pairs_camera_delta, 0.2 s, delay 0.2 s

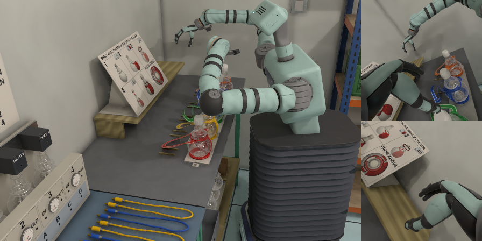R 13 -420 1935, -30 86 42, -95 -23 -20, 57, tips 13 4 105, 20 74 106, 5 74 105. L 155 -233 1578, 16 68 72, 32 65 -69, 69, tips 13 2 105, 20 -80 106, 6 -80 106. Base. Camera 1596, -5 -88 -47

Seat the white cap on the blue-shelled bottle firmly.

R: position x=+1 y=-1 z=+1 rotation rx=+0.0 ry=+0.0 rz=+0.1 grip=+1 thumb thumb_x=+0 thumb_y=+0 thumb_z=+0 index index_x=+0 index_y=+0 index_z=+0 middle middle_x=+0 middle_y=+0 middle_z=+0 | L: position x=-27 y=+67 z=-105 rotation rx=+8.3 ry=-5.4 rz=-13.2 grip=+1 thumb thumb_x=+0 thumb_y=-1 thumb_z=+0 index index_x=+0 index_y=+0 index_z=+0 middle middle_x=+0 middle_y=+0 middle_z=+0 | base forward=+0 left=+0 turn_left=+0.0
